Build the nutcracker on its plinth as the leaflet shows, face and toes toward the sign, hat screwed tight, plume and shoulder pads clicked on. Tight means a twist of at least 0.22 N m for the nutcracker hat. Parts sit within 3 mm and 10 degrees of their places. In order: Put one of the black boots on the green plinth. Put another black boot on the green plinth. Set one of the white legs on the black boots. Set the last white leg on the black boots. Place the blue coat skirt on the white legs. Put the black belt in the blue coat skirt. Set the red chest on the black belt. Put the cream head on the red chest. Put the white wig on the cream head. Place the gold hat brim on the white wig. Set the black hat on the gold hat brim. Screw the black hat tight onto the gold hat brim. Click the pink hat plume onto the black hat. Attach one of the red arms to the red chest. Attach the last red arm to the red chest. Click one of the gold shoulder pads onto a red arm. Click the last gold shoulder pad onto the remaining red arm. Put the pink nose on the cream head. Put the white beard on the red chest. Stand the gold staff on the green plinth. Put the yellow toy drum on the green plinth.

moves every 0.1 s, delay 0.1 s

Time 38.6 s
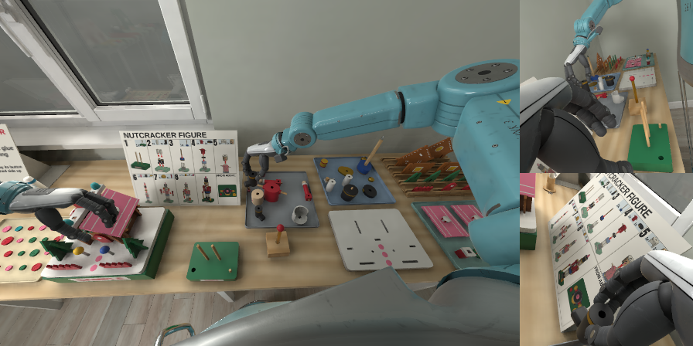C548 R494607344481596478419498559022t515529624i524565625m506566625e586533320 L410595293546584471418527450042t515482624i524425625m506425625e374568228 E484548

R470489458500472500500
R471491457500473500500
R471492456500473500500e471507507
R471493456500473501500e468508506
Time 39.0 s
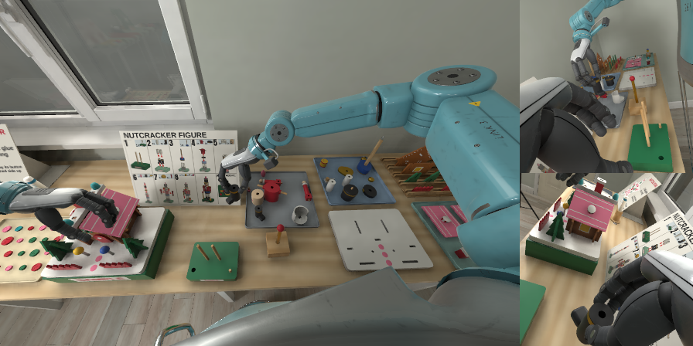C548 R481603325492596472402498522022t515529624i524565625m506566625e576537323 L410595293546584471418527450042t515482624i524425625m506425625e374568228 E484548

R471493457500473501500e463508505
R471493457500473500500
R471495457500474500500
R473500459500475500500
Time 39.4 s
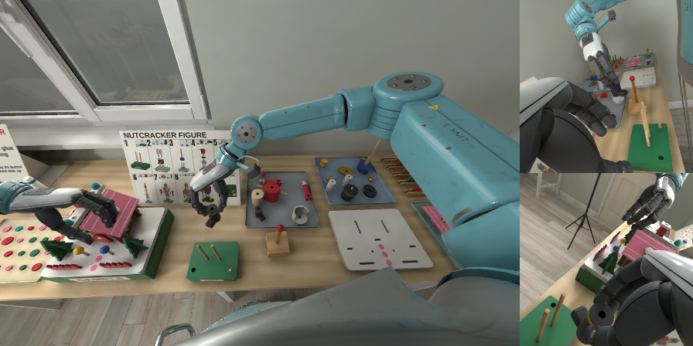C548 R469600306503596472402498481022t515529624i524565625m506566625e561540325 L410595293546584471418527450042t515482624i524425625m506425625e374568228 E484548

R478506465500477500500
R487513479500483500500
R495517492500490500500
R499512499500495501500e494506498
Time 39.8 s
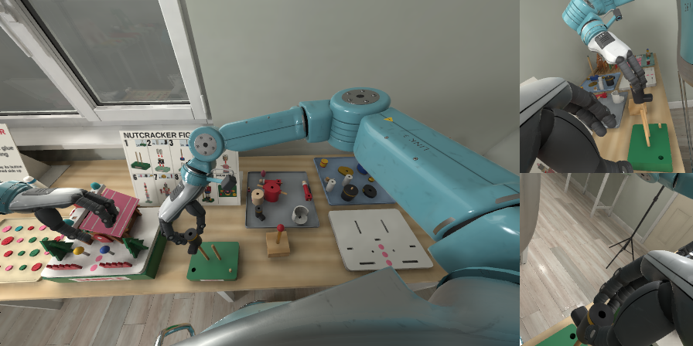C548 R460602292513596475413498450022t515529624i524565625m506566625e544546323 L410595293546584471418527450042t515482624i524425625m506425625e375568228 E484548

R500505501e498499500
Re500499500
hold
hold
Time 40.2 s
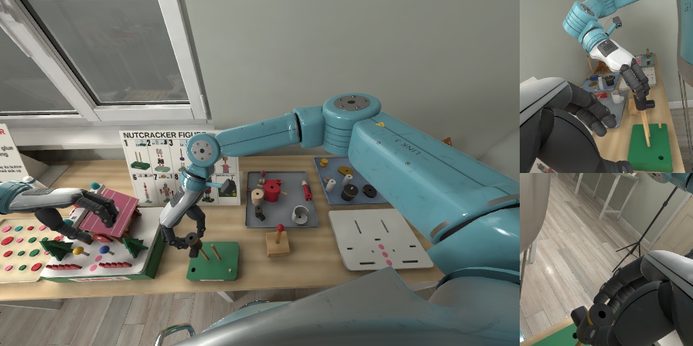C548 R460605292513596475416497446022t515529624i524565625m506566625e543547323 L410595293546584471418527450042t515482624i524425625m506425625e375568228 E484548

hold
hold
R501502500501501500500
R501503501
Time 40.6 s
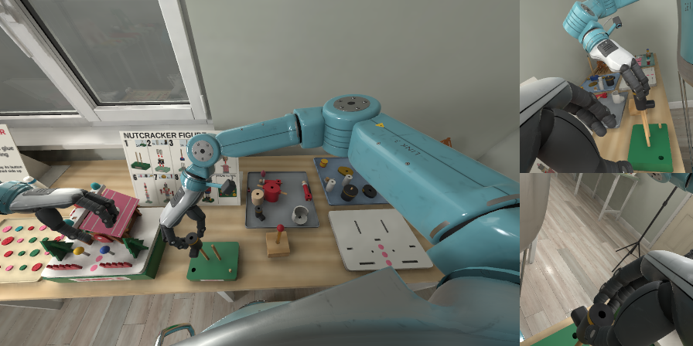C548 R460606292513596475416497447022t515529624i524565625m506566625e543547323 L410595293546584471418527450042t515482624i524425625m506425625e375568228 E484548

R500503501501500500500
R500503501
R500503500
R500503501
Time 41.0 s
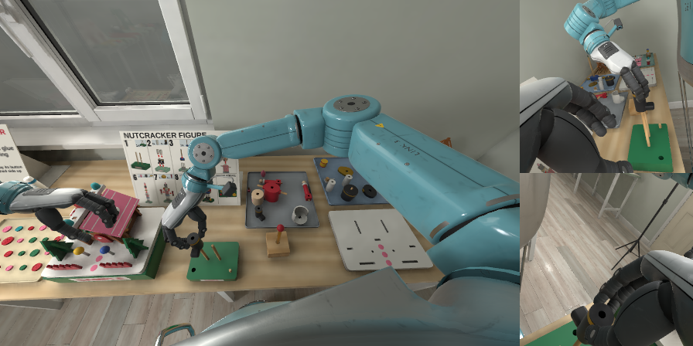C548 R460607292513596476415498447022t515529624i524565625m506566625e543548323 L410595293546584471418527450042t515482624i524425625m506425625e375568228 E484548

R499502500
R499501499
hold
R501500499
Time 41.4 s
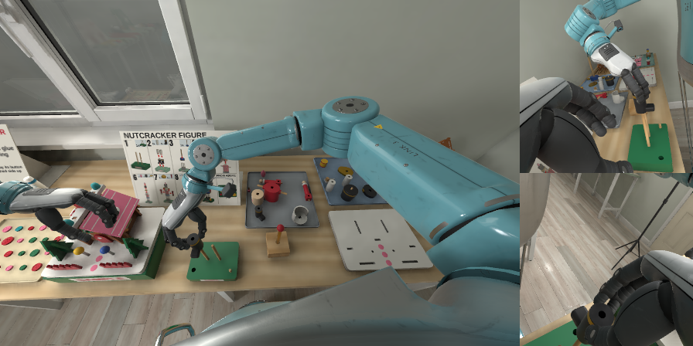C548 R460608292513596476415498447022t515529624i524565625m506566625e543548323 L410595293546584471418527450042t515482624i524425625m506425625e375568228 E484548

hold
R501501501
hold
R500501501t500512497m501493498
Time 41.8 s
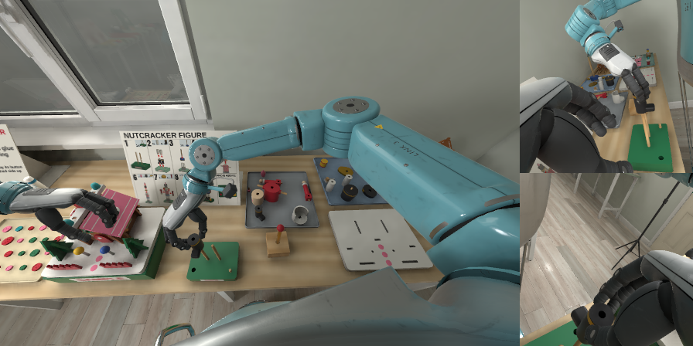C548 R460608292513596476415498447022t515529624i524565625m506566625e543548323 L410595293546584471418527450042t515482624i524425625m506425625e375568228 E484548

R499502501
R499503500
R500503499
hold
